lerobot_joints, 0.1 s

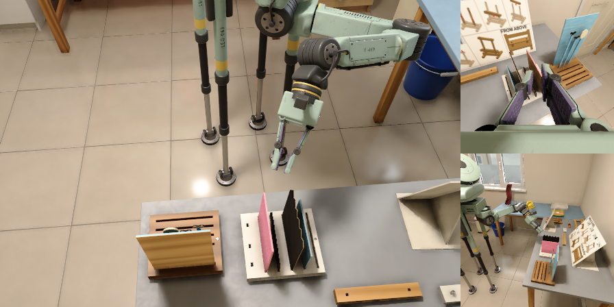R joints -51 89 66 130 110 63 -44, 714 -210 220, 61 -57 -55, -66 -75 5, 15. Torso joints 555. Base. Camera 1125 -472 924, -55 19 -81, 35 94 -1
{"j1.pos": -51.1, "j2.pos": 89.4, "j3.pos": 66.5, "j4.pos": 129.8, "j5.pos": 110.1, "j6.pos": 63.0, "j7.pos": -44.1, "grip.pos": 12, "t1.pos": 555.3, "forward.pos": 0.0, "left.pos": 0.0, "turn_left.pos": 0.0}

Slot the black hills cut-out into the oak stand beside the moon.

{"j1.pos": -52.7, "j2.pos": 89.9, "j3.pos": 68.8, "j4.pos": 135.3, "j5.pos": 118.7, "j6.pos": 69.0, "j7.pos": -57.2, "grip.pos": 12, "t1.pos": 555.3, "forward.pos": 0.1, "left.pos": 0.0, "turn_left.pos": 0.0}
